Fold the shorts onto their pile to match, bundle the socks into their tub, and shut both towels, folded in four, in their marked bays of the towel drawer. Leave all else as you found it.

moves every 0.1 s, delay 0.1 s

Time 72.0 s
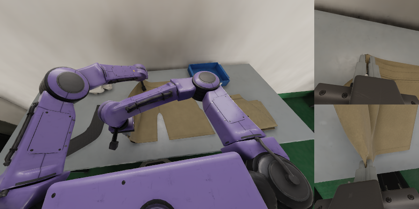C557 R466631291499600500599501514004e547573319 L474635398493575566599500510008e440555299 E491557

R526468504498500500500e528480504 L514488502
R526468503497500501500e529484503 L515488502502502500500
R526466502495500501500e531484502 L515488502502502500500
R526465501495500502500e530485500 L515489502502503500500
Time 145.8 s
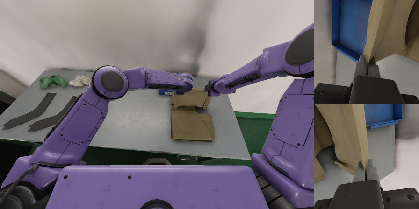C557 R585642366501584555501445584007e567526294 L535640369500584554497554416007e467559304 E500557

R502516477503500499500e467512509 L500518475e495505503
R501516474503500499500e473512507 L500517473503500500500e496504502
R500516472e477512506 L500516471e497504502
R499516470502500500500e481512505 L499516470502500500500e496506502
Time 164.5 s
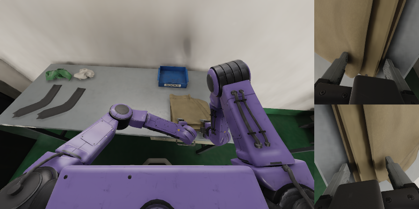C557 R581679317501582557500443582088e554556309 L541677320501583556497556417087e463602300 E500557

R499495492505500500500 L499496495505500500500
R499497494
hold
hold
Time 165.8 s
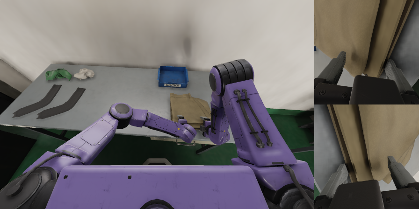C557 R580678323502580560500440580088e555554309 L541676326501580559497559420087e463601301 E500557

R500500508 L500499506
R500500507 L500499505
L500499504
R500501504
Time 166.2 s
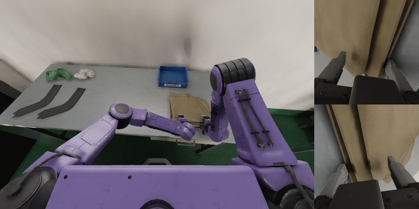C557 R581678325502580560500440580088e555554308 L541676328501580560497560420087e463601301 E500557

L500499501
R499500501 L500499500
R499499499 L500498497
R499498496 L500497494
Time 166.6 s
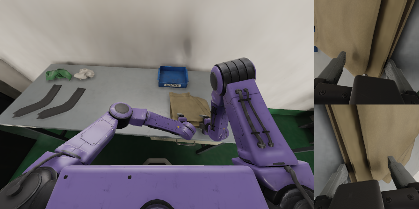C557 R581678325502580560500440580088e555554308 L541676328501580560497560420087e463601301 E500557

R500498495
R500498496
L500499498
hold
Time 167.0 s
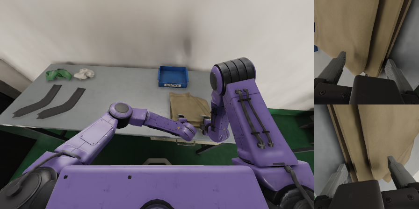C557 R581677324502580560500440580088e555554308 L541675327501580560497560420087e463601301 E500557

hold
hold
R500493498501500500488 L499493496501500500489
R500486497502500500479 L499487493501500500480
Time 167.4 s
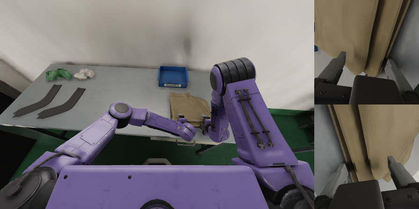C557 R580677324501580560500440580085e555553308 L541675326501580560497560420087e463601301 E500557

R500484498 L499486493502500500500
R500488499502500500496 L499489496501500500497
R500493503 L500494501
R500498507501500500497 L501498507500500500496e499501500
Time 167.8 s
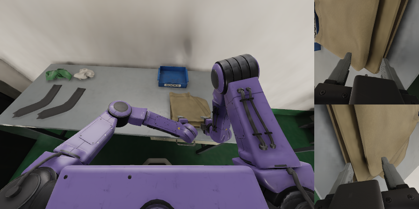C557 R581673324501578562500438578063e554550307 L541671325501579561497561421064e462599302 E500557

R500500513 L501500512e500502500
R500501517500500500496 L501502516500500500497e500501500
R501501522 L501502522e501500500
R501502523 L501502524
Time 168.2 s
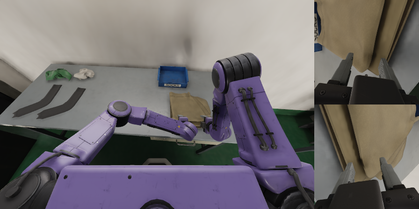C557 R581673328501578562500438578056e554549307 L542670328501579561497561421057e462599302 E500557

R501502518 L500501519
R500501510
L500500504501500500500
hold
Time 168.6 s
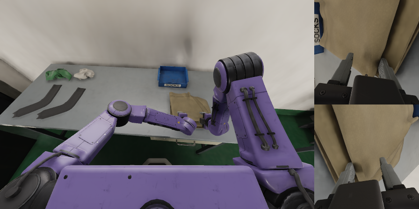C557 R581673333501578562500438578056e555549307 L542671334501579561497561421057e462599302 E500557

L500500500
hold
R500501500500500500492 L500501499500500500491
R500502498 L500502499
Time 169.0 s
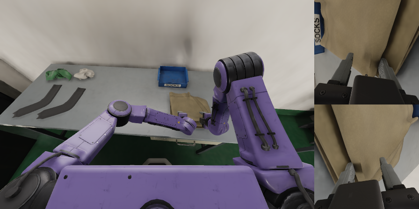C557 R581673333501578562500438578056e555549307 L542671334501579561497561421057e462599302 E500557

R500502497500500500492 L499503497500500500492
R500503496 L499503497
R500503497500500500491 L499503497500500500491
R500503497 L500503497
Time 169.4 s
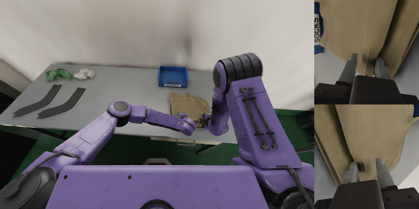C557 R581674333501578562500438578031e555550307 L542672333501579561497561421031e462599302 E500557

R500503497500500500490 L500503497500500500490
R499503497 L500503497
R499503497500500500490 L500503497500500500490
R499503497 L500503497
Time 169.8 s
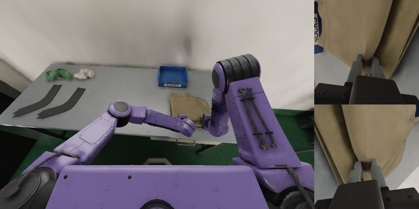C557 R581675331501578562500438578011e555551307 L542673332501579561497561421012e463599302 E500557

R500503497500500500494 L500503497500500500494
R500503496500500500494 L500503496500500500494
hold
L500502497
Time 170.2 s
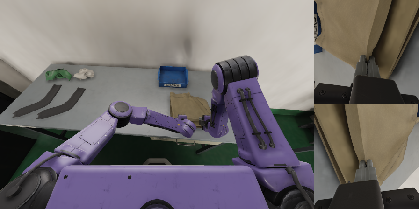C557 R581676330501578562500438578003e555552308 L542674332501579562497562421007e463600301 E500557

hold
R500500499
hold
hold
R500493500 L500494499
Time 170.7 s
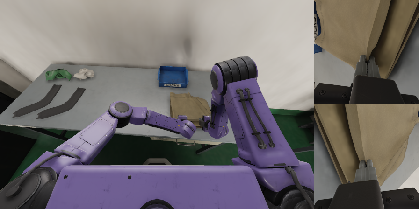C557 R581676330501578562500438578003e555552308 L542674331501579562497562422007e463600301 E500557

R500487499 L499488498
R499482499 L499483498e495495504
R498483498 L499483497
R498486496e501486495 L498486496
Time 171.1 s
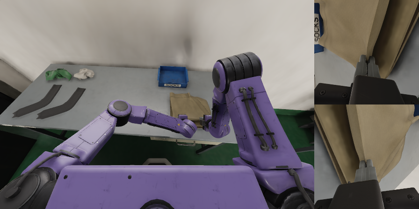C557 R580671330501578562500438578003e554547306 L541669331501579562497562421006e462598302 E500557

R498491495 L498490495
R498495492 L498495492
R498498489 L498498489
R498499486 L497499486
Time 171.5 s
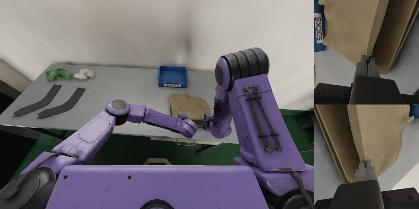C557 R580669327501578562500438578003e554545305 L541667328501579561497561421006e461597303 E500557

R498501486 L497500486
R498504487 L497503487
R498507489 L498508490e499506498
R499512492 L499513492e501509496
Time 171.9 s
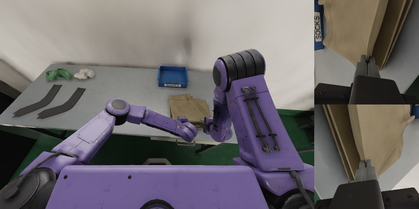C557 R579670323501578562500438578003e553547306 L540668324501579562497562421006e461598303 E500557

R500514494 L499515495e501510496
R500512496 L499512497
hold
hold
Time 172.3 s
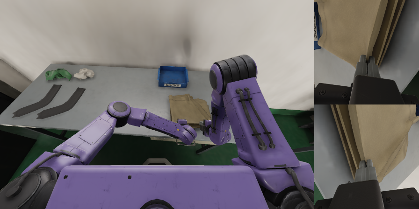C557 R579674321501578562500438578003e553552307 L540672323501579562497562421006e461600302 E500557

hold
hold
R500499503500500500512 L500499502500500500508
R501499506500500500527 L500498504500500500523
R500497507 L500496505
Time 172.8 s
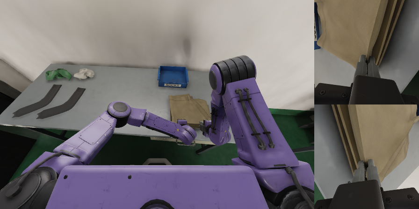C557 R579674322501578562500438578028e553551307 L540672323501579562497562421021e461600302 E500557

R500496505500500500506 L499494504500500500506
R499493500 L499493501
R499491496500500500504 L500491497500500500504
R499488492 L500489492
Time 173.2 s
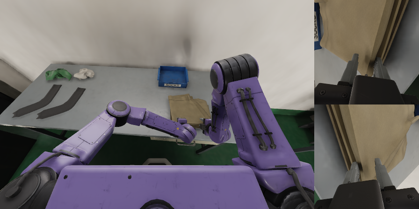C557 R579672323501578562500438578040e553549306 L540670324501579562497562421039e461599302 E500557

R500486489501500500505e507485497 L500486488500500500505
R500484487e508485496 L500485487
R500484488499500500504e507483494 L500484488499499500504
R501485491495503502500e506476490 L497485491496496498500
